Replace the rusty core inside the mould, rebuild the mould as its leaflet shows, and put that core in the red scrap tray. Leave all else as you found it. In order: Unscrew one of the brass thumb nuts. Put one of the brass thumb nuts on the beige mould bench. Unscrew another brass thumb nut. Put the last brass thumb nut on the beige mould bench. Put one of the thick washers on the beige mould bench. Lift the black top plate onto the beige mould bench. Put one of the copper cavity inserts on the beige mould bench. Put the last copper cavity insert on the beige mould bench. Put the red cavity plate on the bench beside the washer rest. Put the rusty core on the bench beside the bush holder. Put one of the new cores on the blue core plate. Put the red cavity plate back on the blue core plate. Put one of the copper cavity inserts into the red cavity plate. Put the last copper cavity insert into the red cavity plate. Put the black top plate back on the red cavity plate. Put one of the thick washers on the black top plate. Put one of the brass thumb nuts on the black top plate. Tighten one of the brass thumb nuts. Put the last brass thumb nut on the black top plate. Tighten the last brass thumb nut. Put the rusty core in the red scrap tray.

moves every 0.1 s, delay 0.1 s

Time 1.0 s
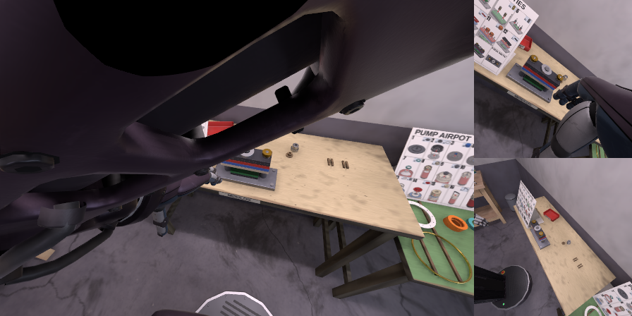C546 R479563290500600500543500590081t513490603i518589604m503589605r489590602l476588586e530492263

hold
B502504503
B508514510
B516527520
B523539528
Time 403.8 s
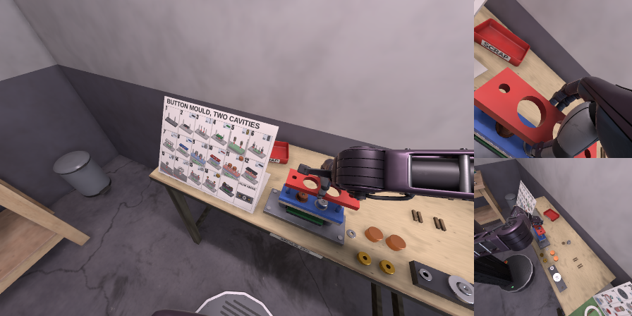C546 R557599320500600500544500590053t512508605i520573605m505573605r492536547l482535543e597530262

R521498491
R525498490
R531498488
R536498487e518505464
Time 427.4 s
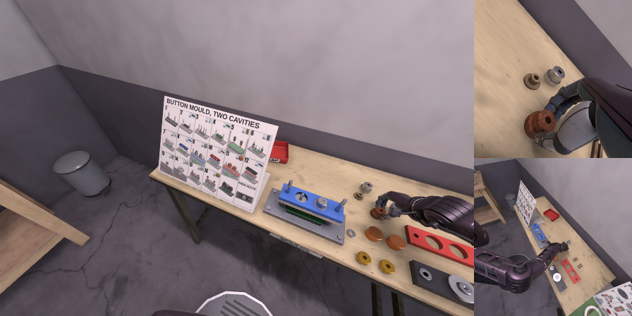C546 R618635320500600500530500595027t513519605i520561606m505557605r492536547l482535543e612557239

Ri500504499m500507500r500499503l500499503
Rt499498500r500498505l501498503
Ri500499500r500499503l500499504
Rr500500503
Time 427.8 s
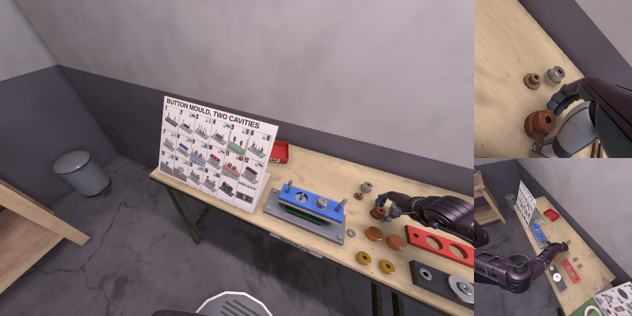C546 R618635320500600500530500595042t513512605i520566605m505567605r492534552l482533547e612557239

Rr500500502
Rl500500501
Rr500500501
Rr500500501
Rr500499501
R498498500
R498494500
R498487500
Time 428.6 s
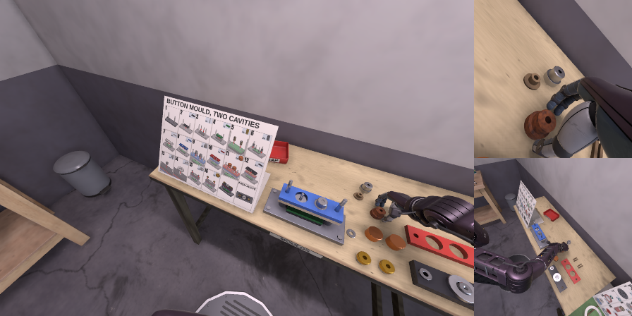C546 R618635320500600500530500595042t513512605i520566605m505567605r492534555l482533550e612557239

R500481504
R500477510i500501500m500501500
R501481523
R501487534
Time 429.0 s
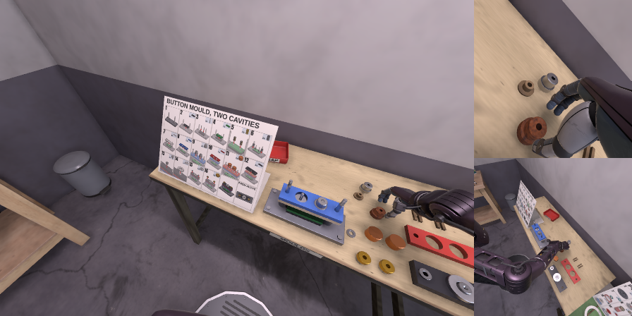C546 R618629322500600500530500595042t513512605i520566605m505567605r492533555l482533550e612555239

R501494542
R501499544
R501505539
R501509531t500499499
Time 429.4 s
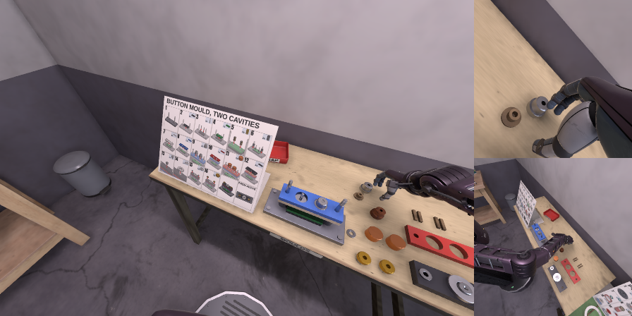C546 R619626336500600500530500596043t513512605i520567605m505567605r492533555l482533550e608555252

R501512520
R501512511t500499500
R501508504
hold
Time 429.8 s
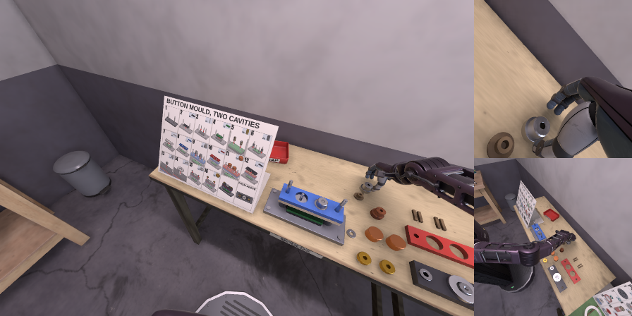C546 R620630345500600500530500595044t512511604i520567605m505567605r492533555l482533550e603560261

hold
hold
R499502499t500501500
R499504499i500499500
R500506499t500506500i500497500m500497500r500500499
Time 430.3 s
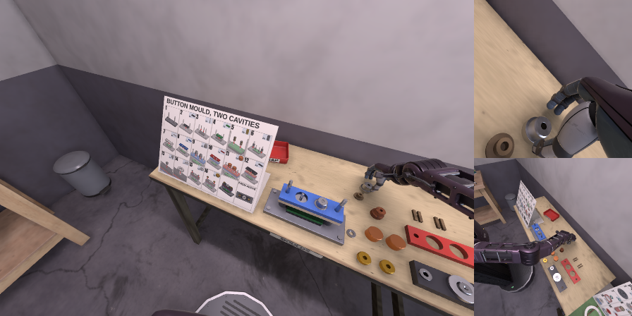C546 R620631346500600500530500595044t512511605i520567605m505567605r492533555l482533550e602561262

R500506499t500501500i499500500m500500501r500501500
R500506499i499500500m500499500
R499505499i500501500r500500501
hold
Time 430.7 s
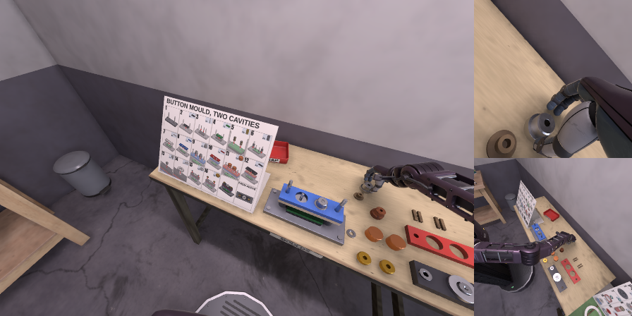C546 R621634346500600500530500595041t512513605i519566605m505566605r492534555l482533550e602563262

hold
hold
Rt500505500i500495500m500495500
R499499500
Rt500505500i500495500m500495500
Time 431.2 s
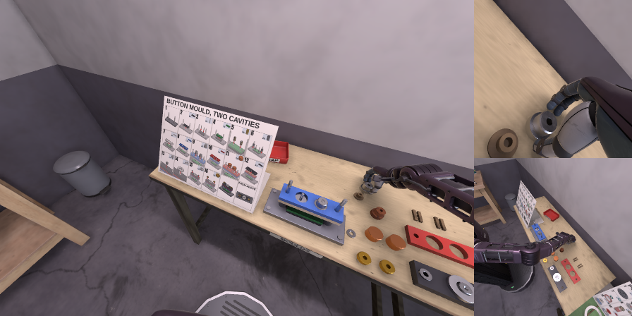C546 R621635346500600500530500595039t512513605i520565605m505565605r492534556l482533550e602564262

Rt500505500i500495500m500495500
Rt500505500i500495500m500496500
Rt500505500i500495500m500495500
Rt500505500i500495500m500495500
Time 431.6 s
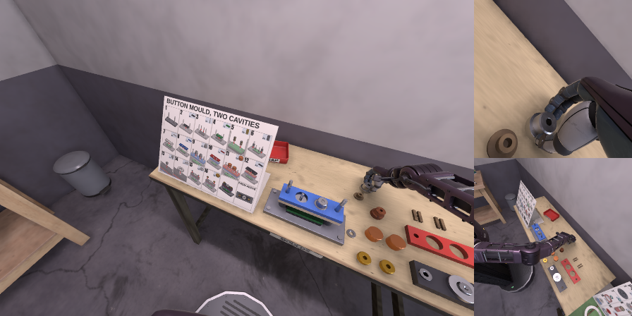C546 R621635346500600500530500595026t512520605i520558605m505558605r492534556l482533550e602564263

Rt500500499i500499500m500495500
Rt501505498i500497499m500499499
Rt501512497i499495498m500497498r500500498l500500499
Rt501514497i499494498m500497498l501500498
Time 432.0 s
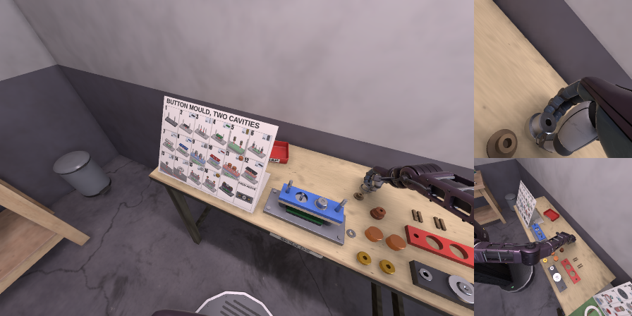C546 R621635346500600500530500595023t512520604i520556605m505555605r492534556l482533550e601564263

Rm500496499r500500497
Ri499493498l501501498
Rr500500498l500500498
Rt502512497m500495498r500500498l500500498
Rt502513497r500500498l500500498
Ri499492498r500500498
Rr500500498l500501498
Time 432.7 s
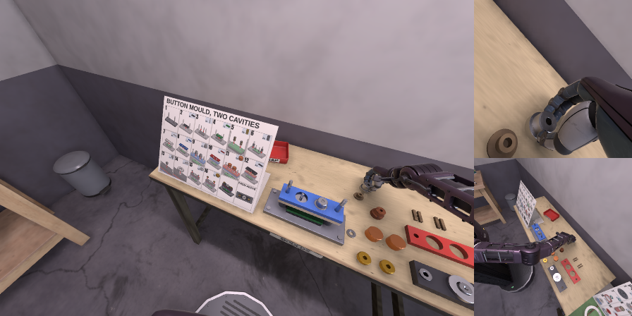C546 R621635346500600500530500595021t512522604i520557605m506554605r492534551l482533545e601564263

R498495499r500500498
R498491499
R499485499
R500481499t502514496r500501499l500501499
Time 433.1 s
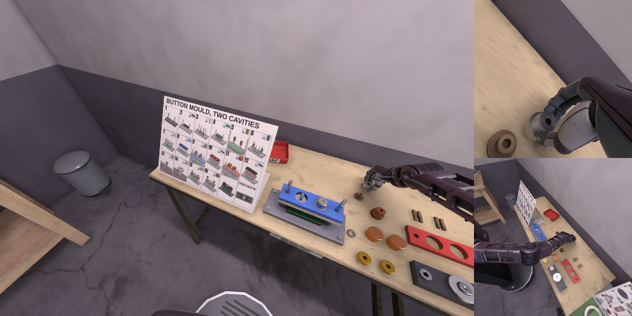C546 R620633345500600500530500595021t513522604i520557605m506554605r492534549l482534544e602563262

R500479499t502515496
R498480499t502516495i498491497m499494497
R498483500r499501499
R498486500m500494498
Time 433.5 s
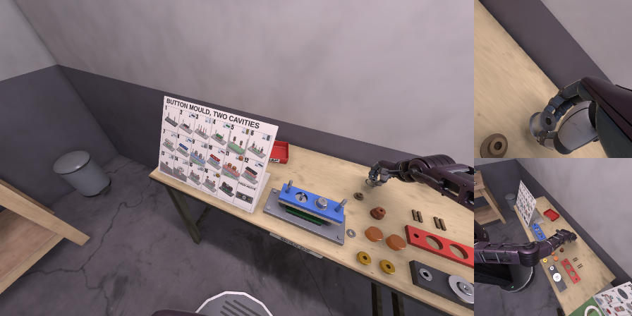C546 R621626345500600500530500595020t513523604i520557605m505554604r492535548l482535543e603559261

hold
hold
hold
R498494499
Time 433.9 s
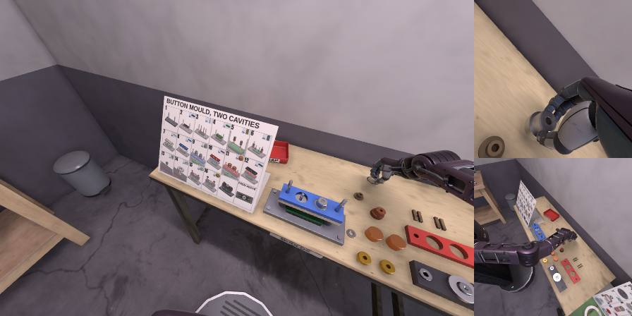C546 R621624346500600500530500595020t513523604i520557605m505554605r491535547l482535543e603557260

R496489498
R493482496e503486495
R490478494
R486473493
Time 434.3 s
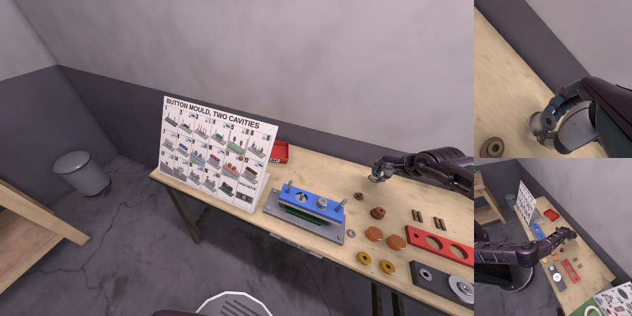C546 R619620345500600500530500595020t513523604i520557605m505554605r491535547l482535543e604555259

R482469492
R475467490
R468467489
R463469487
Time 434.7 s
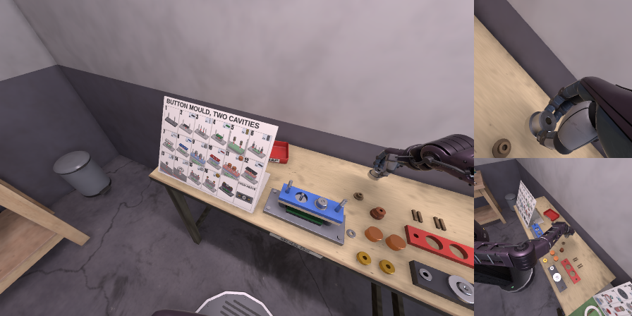C546 R612609342500600500530500595020t513523604i520557605m505554605r491535547l482535543e606547255

R459472487t500515496i499490498r500501499e499477491
R456477487
R454480488
R453483488
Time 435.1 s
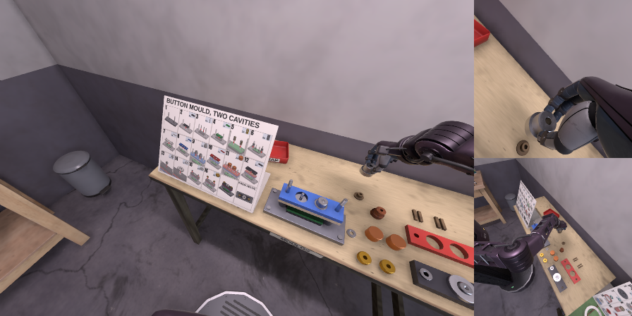C546 R597598337500600501530499595020t512523604i520557605m505554605r491536547l482535543e606538251

R452486488
R452492487
R452497487
R452500486t503515495
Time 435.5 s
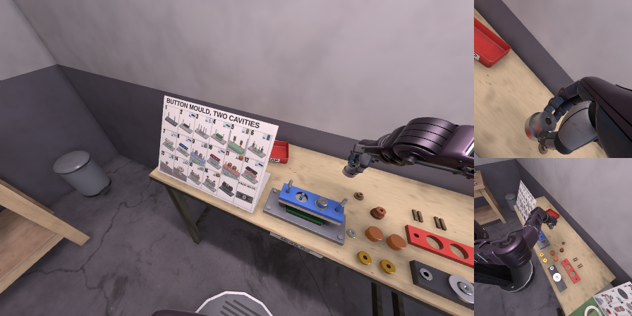C546 R580594333500600501530499595020t511523604i520557605m505554605r491536547l482535543e604533251

R451500487
R451500487e486490519
R453501488
R458507489
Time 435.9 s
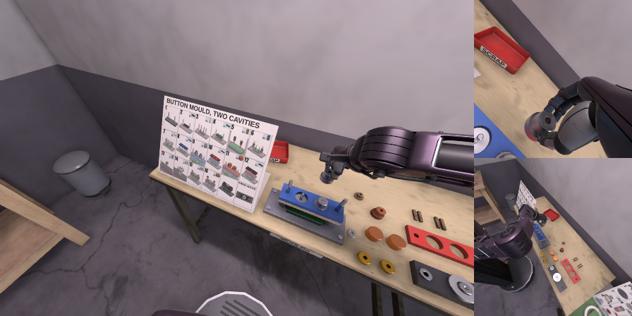C546 R562595328500600500530500595020t512523604i520557606m505554605r491536547l482535543e600531257

R466514489
R478520492
R488521494
R494519497
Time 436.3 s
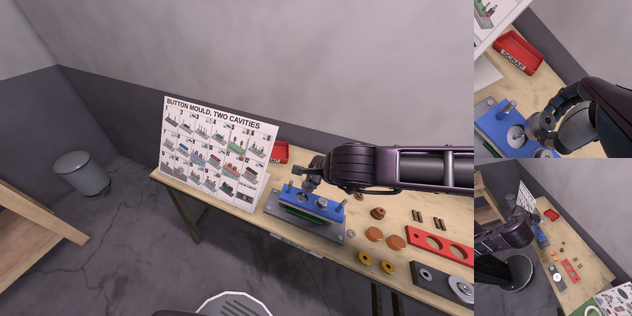C546 R551601324500600500530500595020t512523604i520557606m505554605r491536547l482535543e596531265

R497514498
R498507499
hold
hold
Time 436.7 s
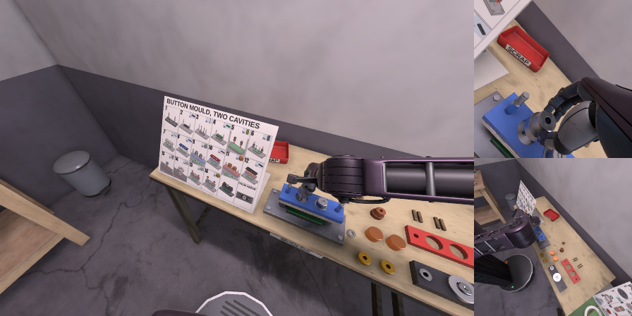C546 R550606324500600500530500595020t512523604i520557606m505554605r491536547l482535543e595535267

hold
R499500499
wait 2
R499500499
R498501499
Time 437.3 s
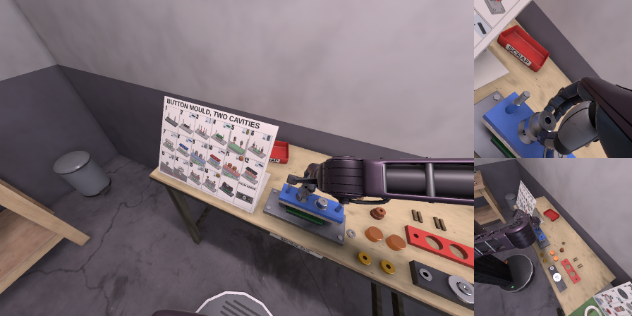C546 R550606324500600500530500595020t512523604i520557606m505554605r491536547l482535543e595536267

R498502499
R498502500
hold
R499501500
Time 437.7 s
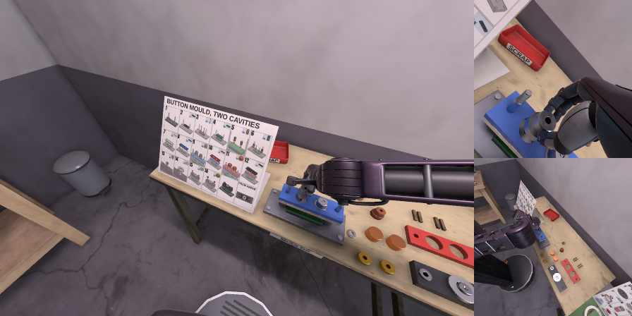C546 R550607324500600500530500595020t512523604i520557606m505554605r491536547l482535543e595536268

R499501499
R500502499t502514496i498489497
hold
R499501500
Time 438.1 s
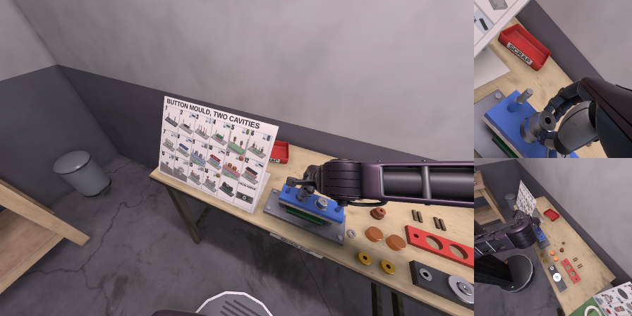C546 R550608324500600500530500595020t513523604i520557606m505554605r491536547l482535543e595537268

R499501500
R498502500
R498503500
R498503500
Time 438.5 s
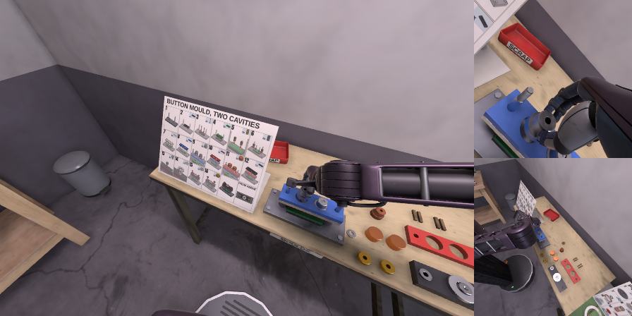C546 R550609324500600500530500595020t513523604i520557606m505554605r491536547l482535543e595537268

R499503500
R499503499
R499503499
R498503499
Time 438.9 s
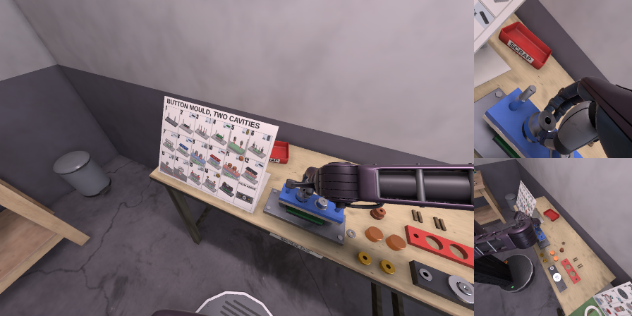C546 R550610324500600500530500595020t513523604i520557606m505554605r491536547l482535543e595539268

R498503500
R498503500
R498502499
R499502499
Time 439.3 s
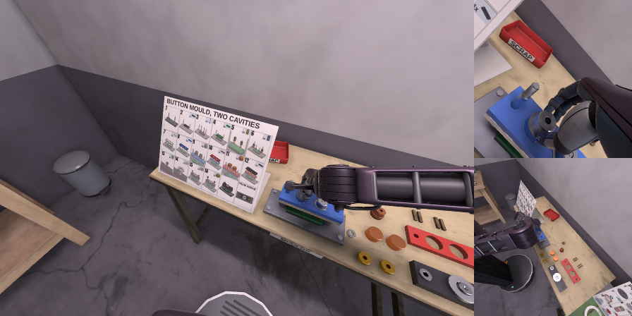C546 R550612324500600500530500595020t513523604i520557606m505554605r491536547l482535543e595540269

R499503499
R499503500
R499503500
R499502500
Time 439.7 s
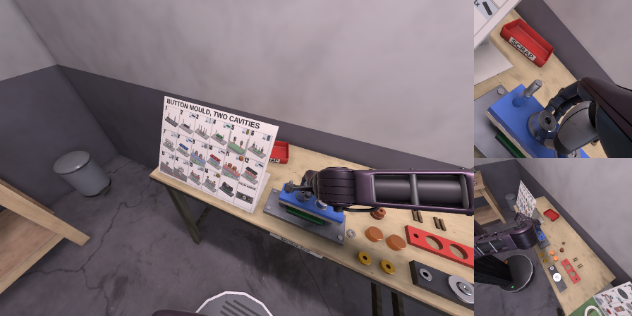C546 R550613324500600500530500595020t513523604i520557606m505554605r491536547l482535543e595541269

R499502499
R498502499
R498503499
R498503500
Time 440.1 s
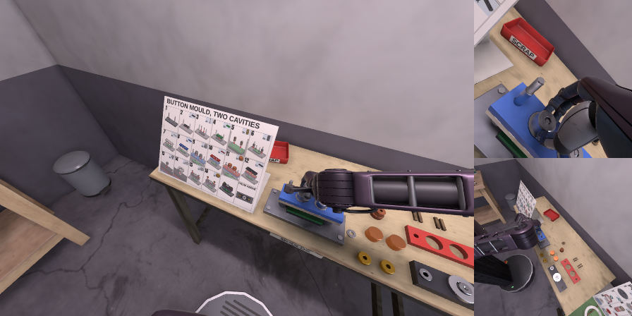C546 R550614324500600500530500595020t513523604i520557606m505554605r491536547l482535543e595542269

R499503500
R499499500
hold
hold
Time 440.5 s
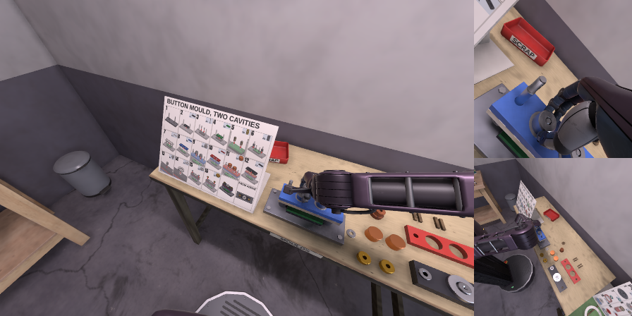C546 R550615324500600500530500595020t513523604i520556605m505553604r491536547l482535543e595542270

hold
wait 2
R499500499t501515496
hold
R499501499
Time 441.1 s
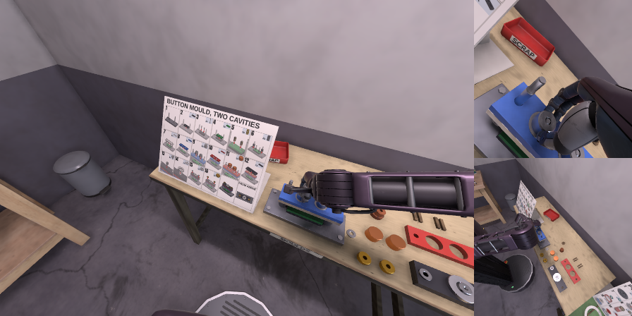C546 R550615324500600500530500595020t513523604i520556605m505553604r491536547l482535543e595542269

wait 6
R499499500
hold
hold
hold
R498500500t500509498i499494498m500497499
R498501499t500502500i500499500m500499500
Rt500498500i500502500m500502500
Rt500497500i500504500m500504500
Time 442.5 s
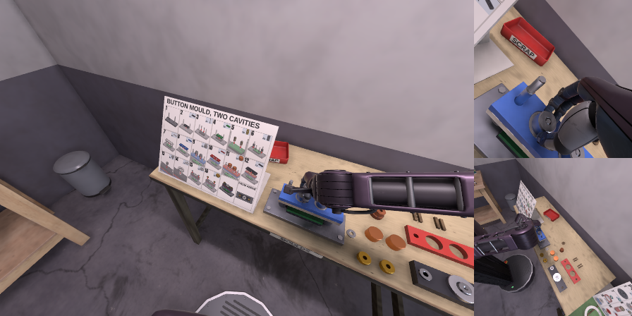C546 R550615324500600500530500595022t512521605i520557606m505554605r491536547l482535543e595542269

Rt500493500i500507500m500509500r500499501l500500501
Rt501491500i500510500m500513500l500499501
R499500500i500506500m500509501r500500504l500499503
Rt500497500r500499503l501498504
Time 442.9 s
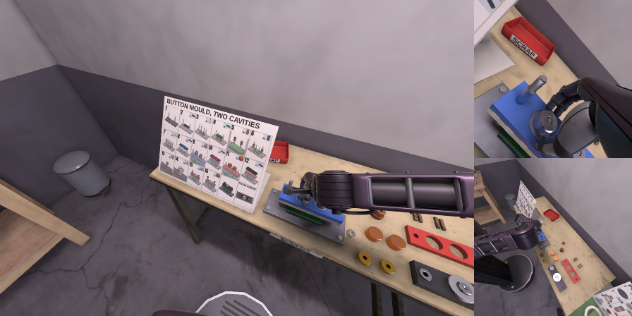C546 R550615324500600500530500595039t512514605i520566606m505565605r491535548l482534543e595542270

Rt500499500r500499506l501499505
hold
Rr500500504l500500502
Rl500500502
